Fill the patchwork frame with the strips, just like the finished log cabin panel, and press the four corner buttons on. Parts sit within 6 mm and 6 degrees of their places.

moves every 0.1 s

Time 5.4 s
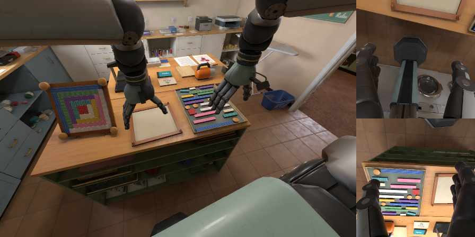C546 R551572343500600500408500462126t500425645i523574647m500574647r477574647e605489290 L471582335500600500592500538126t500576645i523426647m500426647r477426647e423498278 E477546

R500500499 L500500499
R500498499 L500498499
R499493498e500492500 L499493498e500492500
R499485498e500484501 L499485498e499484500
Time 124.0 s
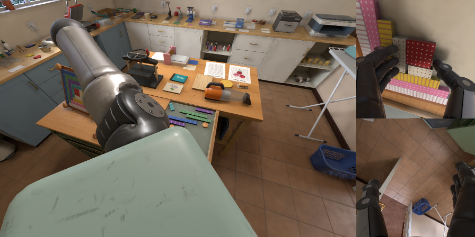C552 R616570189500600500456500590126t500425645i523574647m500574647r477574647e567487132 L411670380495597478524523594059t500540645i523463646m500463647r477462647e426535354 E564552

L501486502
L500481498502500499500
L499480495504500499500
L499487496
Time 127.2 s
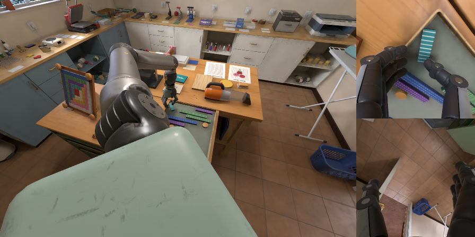C552 R616570189500600500456500590126t500425645i523574647m500574647r477574647e567487132 L485664415491600497594509532030t500525645i523476647m500477647r477477647e450556369 E564552

L472499483498500506500
L483500489
L494500495
L499500499500500501500
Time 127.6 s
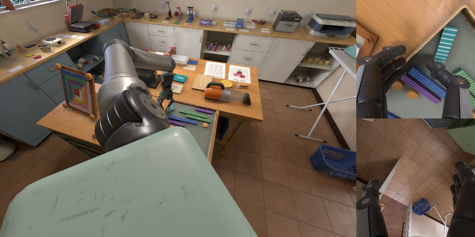C552 R616570189500600500456500590126t500425645i523574647m500574647r477574647e567487132 L479664411487599495594514532034t500527645i523475647m500475647r477475647e447553368 E564552

hold
hold
L501506500498500504500
L502512500497500509500
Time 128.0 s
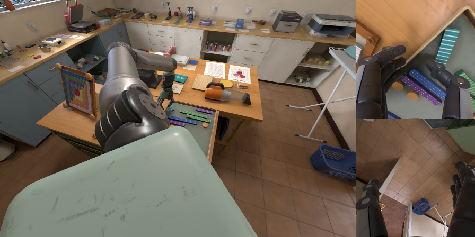C552 R616570189500600500456500590126t500425645i523574647m500574647r477574647e567487133 L479665412482598494593519532034t500527645i523475647m500475647r477475647e449555369 E564552

L502515500496500511500
L501514499496500510500
L501512499498500507500
L500511499
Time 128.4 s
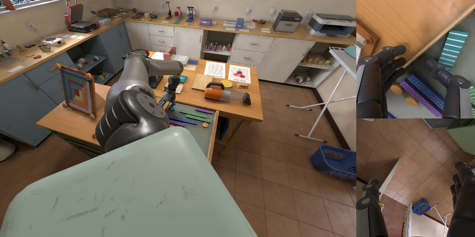C552 R616570189500600500456500590126t500425645i523574647m500574647r477574647e567487132 L479671411471595489590531531034t500527645i523475647m500475647r477475647e460566371 E564552

L504508500
L508505502
L510503503
L510502502
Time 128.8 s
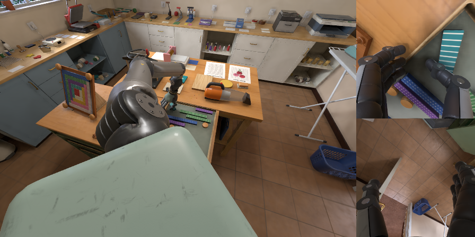C552 R616570189500600500456500590126t500425645i523574647m500574647r477574647e567487132 L482672412470595490590531531034t500527645i523475647m500475647r477475647e464569371 E564552

L510500502
L510500501m500502499
L506501500
L501500500
